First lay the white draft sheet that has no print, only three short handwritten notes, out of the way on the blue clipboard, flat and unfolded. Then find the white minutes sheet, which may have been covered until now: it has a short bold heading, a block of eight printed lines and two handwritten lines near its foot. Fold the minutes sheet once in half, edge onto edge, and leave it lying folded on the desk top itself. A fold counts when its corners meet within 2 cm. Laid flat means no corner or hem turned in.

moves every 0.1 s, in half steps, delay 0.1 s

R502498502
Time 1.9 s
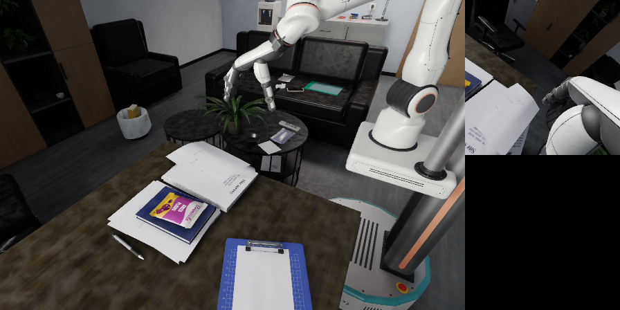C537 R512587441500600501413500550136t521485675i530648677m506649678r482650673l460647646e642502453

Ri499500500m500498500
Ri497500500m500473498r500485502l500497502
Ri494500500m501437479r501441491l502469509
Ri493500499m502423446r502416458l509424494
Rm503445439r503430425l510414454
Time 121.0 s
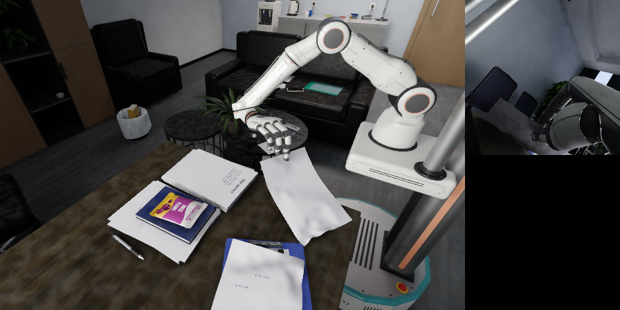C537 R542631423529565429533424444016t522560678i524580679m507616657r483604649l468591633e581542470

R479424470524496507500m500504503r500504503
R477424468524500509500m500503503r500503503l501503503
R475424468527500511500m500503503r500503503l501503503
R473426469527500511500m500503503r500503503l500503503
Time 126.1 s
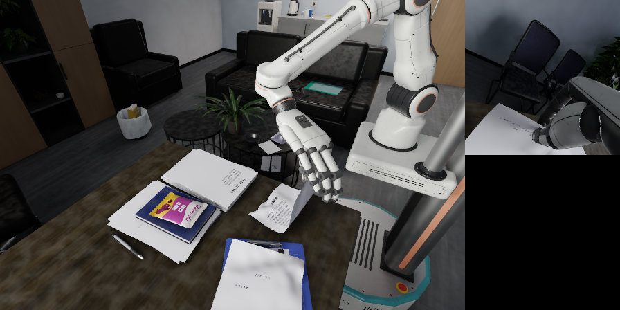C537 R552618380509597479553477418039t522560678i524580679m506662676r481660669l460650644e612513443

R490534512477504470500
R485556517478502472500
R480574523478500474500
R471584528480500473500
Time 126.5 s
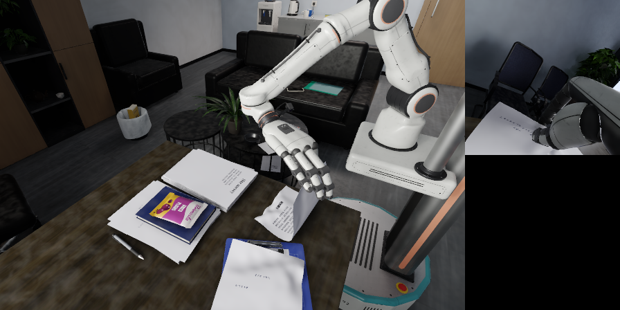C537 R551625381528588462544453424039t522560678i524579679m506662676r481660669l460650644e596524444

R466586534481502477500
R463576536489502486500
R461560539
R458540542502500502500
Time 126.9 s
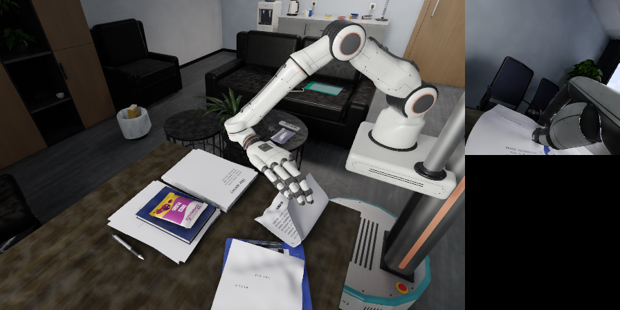C537 R545642387541577451535437431039t522560678i524579679m506662676r481660669l460650644e579544447

R460528541503500505500
R471516528
hold
R500498500502500502500
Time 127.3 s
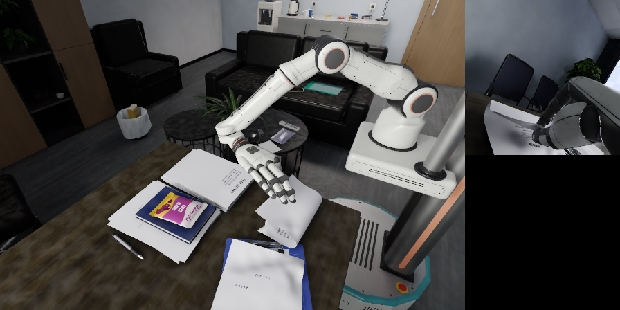C537 R536649395540577451536437431039t522560678i524579679m506662676r481660669l460650644e573554451

hold
R502498502
R502498500
R502502489500494502500
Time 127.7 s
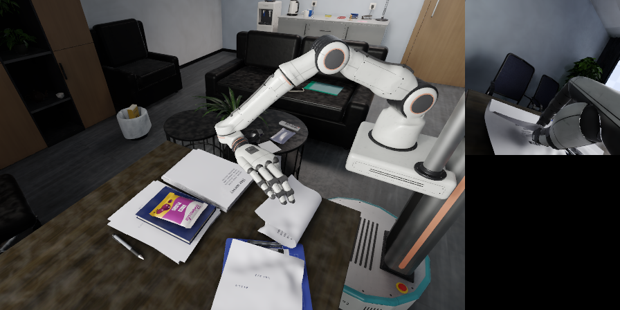C537 R536649395540578452536438430039t522560678i524579679m506662676r481660669l460650644e573554451

R503504477499488504500
R504508469499486504500
R504508469499486506500
R503508473499486506500
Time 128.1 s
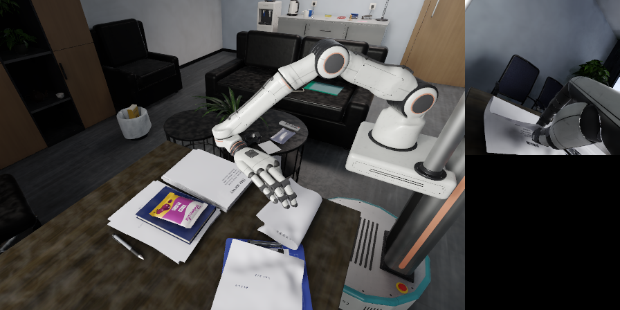C537 R536650391541579454542439433039t522560678i524579679m506662676r481660669l460650644e572557448

R501508477499488504500
R501512485499492504500
R498514490501494504500
R497516496503496504500
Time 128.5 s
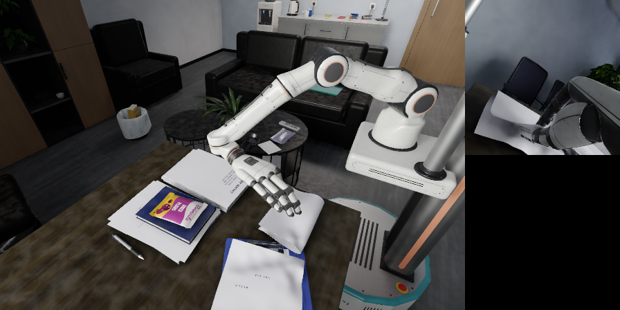C537 R536653386543580458551440438039t522560678i524579679m506662676r481660669l460651644e571561443

R496516499503496505500
R498510502
hold
R502498500
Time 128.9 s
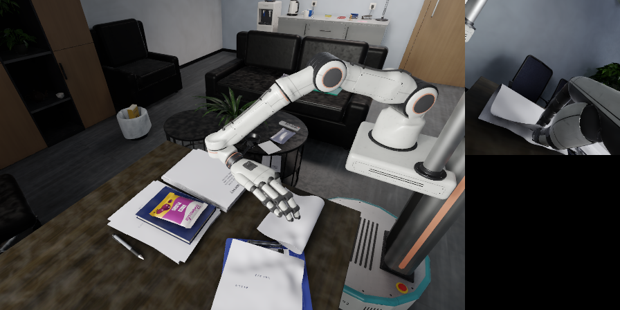C537 R535656386542582461554443438039t522560678i524579679m506662676r481660669l460651644e570564442

R502498500
hold
hold
R502492502494500493500
R504486501491502488500
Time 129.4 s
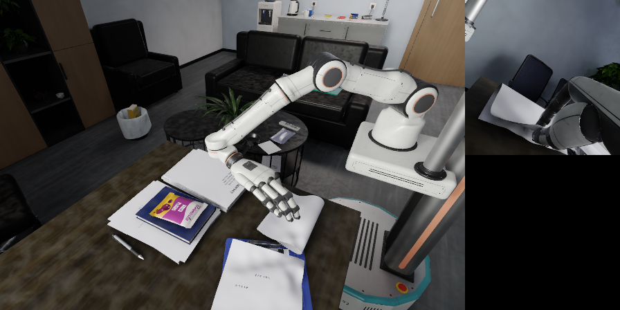C537 R535656386541582461554443438039t522560678i524579679m506662676r481660669l460651644e570564442

R506488501491502486500
R510490500491502488500
R516492501494504491500
R523496501497506496500
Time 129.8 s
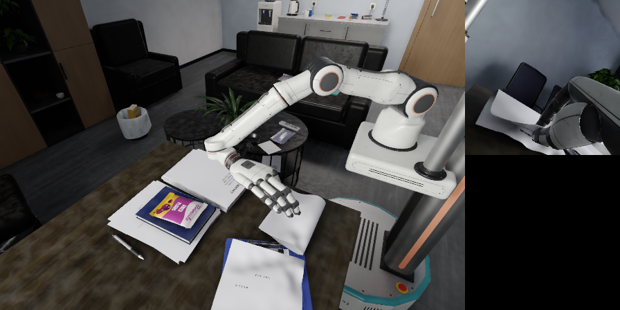C537 R536654386548575455548435441039t522560678i524579679m506662676r481660669l460651643e569568443

R527498501
R525500501500504500500
R518504500
R511508502500502502500
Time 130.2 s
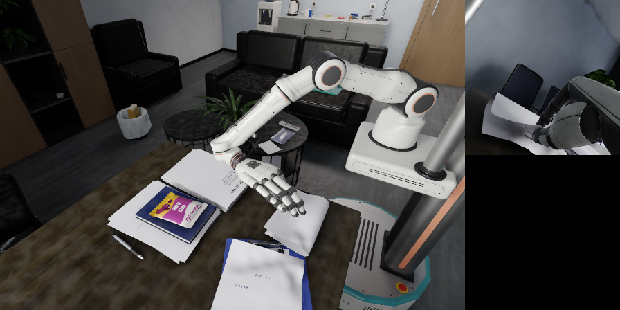C537 R541653385547574452544433440039t522560678i524579679m506662676r481660669l460651643e571563444

R506512501
R504512501502500502500
R502508500
hold
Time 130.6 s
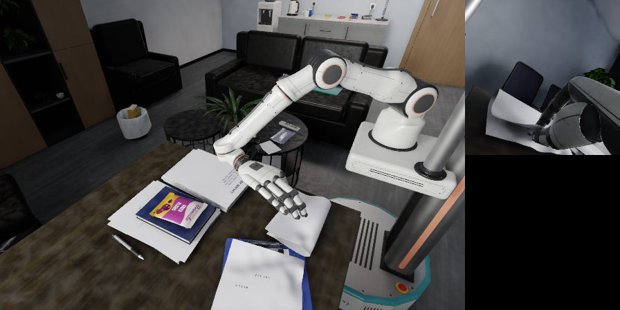C537 R542656385546575453544434439039t522560678i524579679m506662676r481660669l460651643e571563444

hold
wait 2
R504498501500500502500
R508502498503498505500
R509504496506498509500
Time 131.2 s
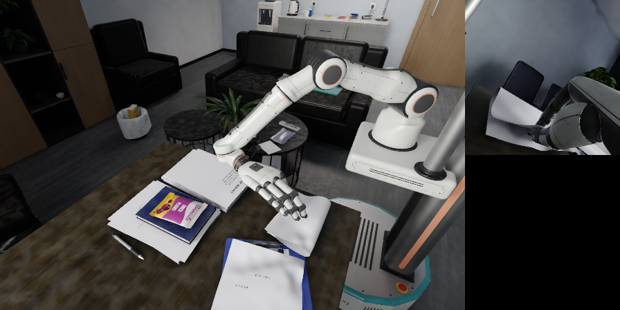C537 R542657385546575453545435439039t522560678i524579679m506662676r481660669l460651643e571563444

R509502494506498509500
R507502496504498507500
R506504499503498505500
R502498502500500500500
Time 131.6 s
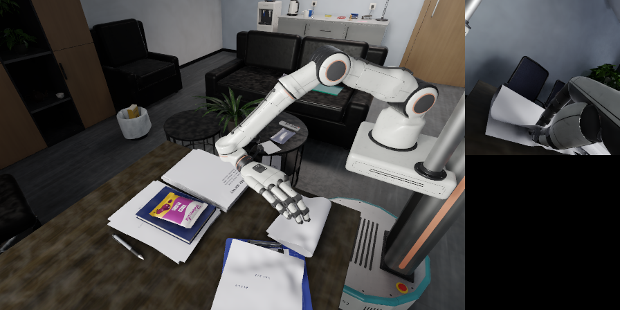C537 R543658384542580457549440437039t522560678i524579679m506662676r481660669l460651643e572559442

R502498500500500500500
hold
hold
hold
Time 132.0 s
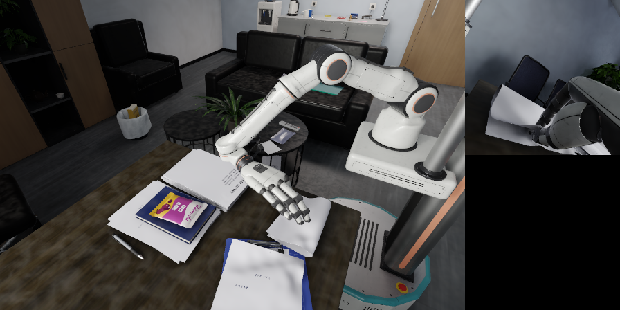C537 R543658384542580457550440437039t522560678i524579679m506662676r481660669l460651643e572559442

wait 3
R504500501500500502500
R499500506
R493500514
R486500519
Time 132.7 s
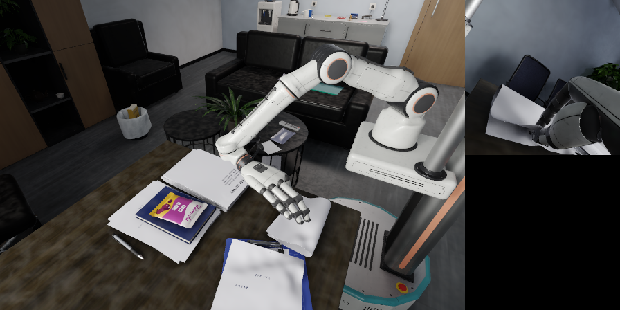C537 R543658385541581458550441437039t522560678i524579679m506662676r481660669l460651643e572558442

R484502522
R484500522
R486500523
R486502521500498500500
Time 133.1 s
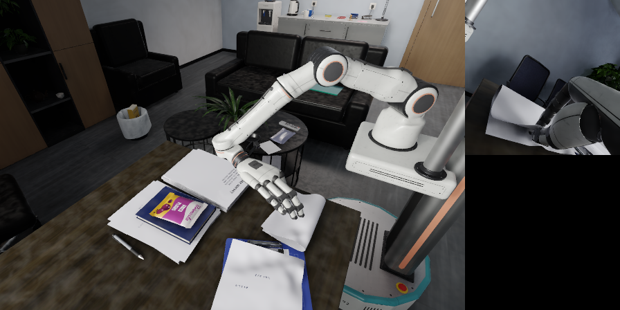C537 R539658390541580457550441437039t522560678i524579679m506662676r481660669l460651643e571561444

R486502521
R486500521
R486500521
R486502521
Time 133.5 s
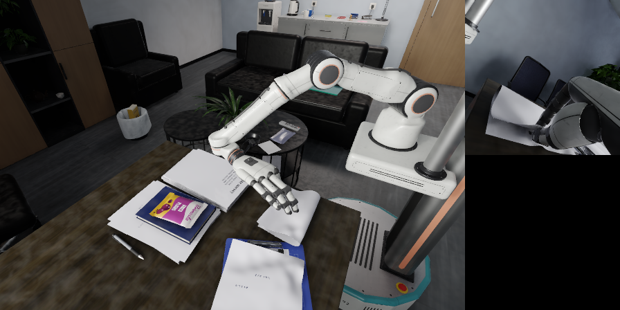C537 R536658394542580458551441438039t522560678i524579679m506662676r481660669l460651643e570564447

R486500521
R486500523
R486502521502498502500
R491502516
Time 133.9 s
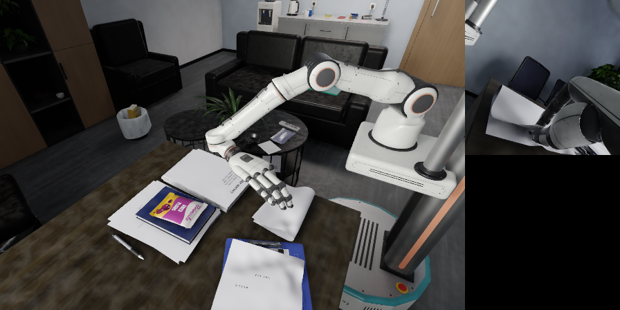C537 R532658398542580458551441438039t522560678i524580679m506662676r481660669l460651643e569567449

hold
R502502502500500500500
R502502502
R502498502
R502494502
R502492500
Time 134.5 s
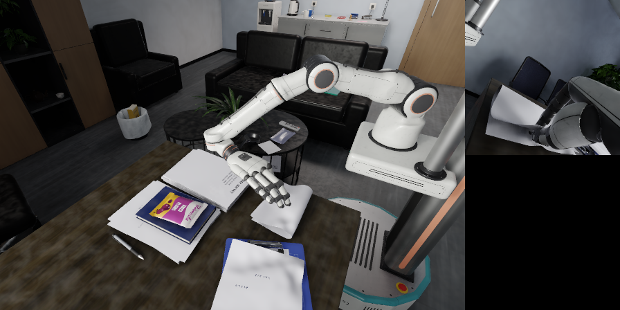C537 R531658400542581458551441438039t522560678i524579679m506662676r481660669l460651643e568568450

R504488499504500509500
R507488496512500518500
R509486496515500525500
R509490496518498527500
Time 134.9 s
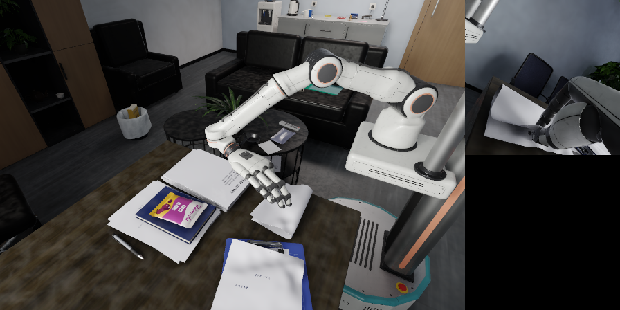C537 R531657400537585462555447435039t522560678i524579679m506662676r481660669l460651643e570562449

R510490498518498527500
R509490496516498527500
R509488496516500527500
R509490496515500525500
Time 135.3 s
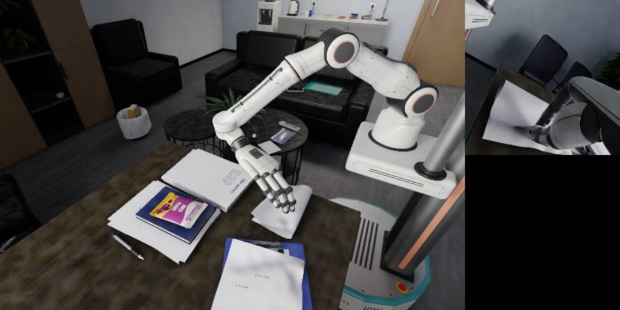C537 R532656399520595474564468430039t522560678i524579679m506662676r481660669l460651643e578546446

R509492496516498527500
R510492498518498527500
R511490496518498527500
R509492496515498525500
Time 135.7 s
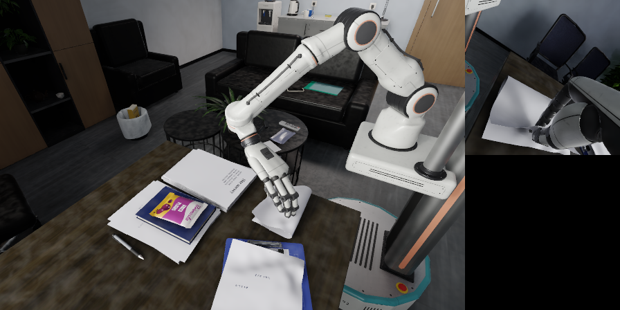C537 R533655399501599487569490428039t522560678i524579679m506662676r481660669l460651643e587533443

R511494496515498525500
R509494496515500525500
R507494496510500518500
R506494499504498509500
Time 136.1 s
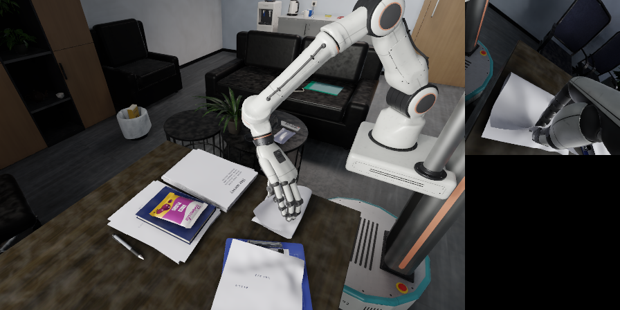C537 R533655399482598500569513428039t522560678i524579679m506662676r481660669l460651643e597524440

hold
hold
hold
hold
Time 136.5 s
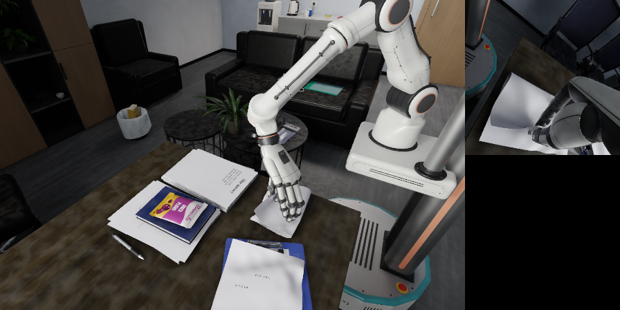C537 R533654398478597501569517429039t522560678i524579679m506662676r481660669l460651643e600522440

hold
R502502502
hold
hold
hold
